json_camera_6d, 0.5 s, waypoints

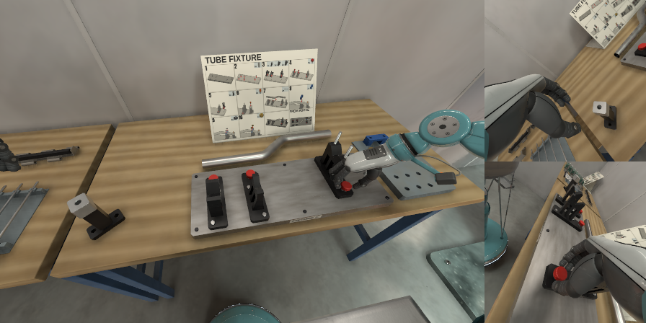R 292 64 509, 1 67 75, -98 -14 13, 31, tips 14 23 124, 22 70 126, 4 69 125. L -409 29 296, 0 66 75, 0 75 -66, 47, tips 15 -16 125, 24 -77 126, 6 -78 125. Base. Camera 1338, 0 -67 -75
{"right": {"position": [0.292, 0.064, 0.509], "rotation": [-0.188, 0.733, -0.653, -0.982, -0.135, 0.131], "gripper": 0.031, "thumb": [0.014, 0.023, 0.124], "index": [0.022, 0.070, 0.126], "middle": [0.004, 0.069, 0.125]}, "left": {"position": [-0.409, 0.029, 0.296], "rotation": [1.000, 0.002, -0.004, -0.004, 0.748, -0.664], "gripper": 0.047, "thumb": [0.015, -0.016, 0.125], "index": [0.024, -0.077, 0.126], "middle": [0.006, -0.078, 0.125]}, "base": [0.000, 0.000, 0.000]}

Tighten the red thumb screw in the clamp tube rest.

{"right": {"position": [0.292, 0.063, 0.509], "rotation": [0.737, 0.500, -0.454, -0.676, 0.552, -0.489], "gripper": 0.023, "thumb": [0.015, 0.027, 0.124], "index": [0.022, 0.065, 0.125], "middle": [0.004, 0.066, 0.125]}, "left": {"position": [-0.409, 0.029, 0.296], "rotation": [1.000, 0.002, -0.005, -0.004, 0.748, -0.664], "gripper": 0.047, "thumb": [0.015, -0.015, 0.125], "index": [0.024, -0.077, 0.126], "middle": [0.006, -0.078, 0.125]}, "base": [0.000, 0.000, 0.000]}
